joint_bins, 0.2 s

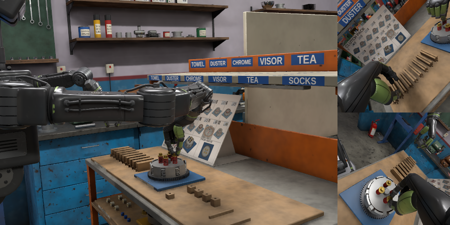R joints 85 23 -85 62 119 -78 -73, 537 -64 109, 0 0 -100, -30 95 0, 0, tips 14 36 124, 16 55 125, 6 44 70, -10 41 63, -21 39 56. L joints 94 76 -86 122 76 -65 35, 448 283 171, -2 -1 -100, -97 25 2, 21, tips 15 -29 125, 24 -65 126, 6 -64 125, -10 -41 66, -21 -39 59. Torso joints 429. Base. Camera -30 -1052 398, 48 87 -14, 87 -49 -5

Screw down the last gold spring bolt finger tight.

132 152 117 175 102 181 216 0 128 128 128 128 128 128 128 128 127 128 128 127 128 128 127 127 128 128 128 127 129 128 56 128 128 128 128 128 128 128 128 128 128 128 128 128 128 128 129 128 128 128
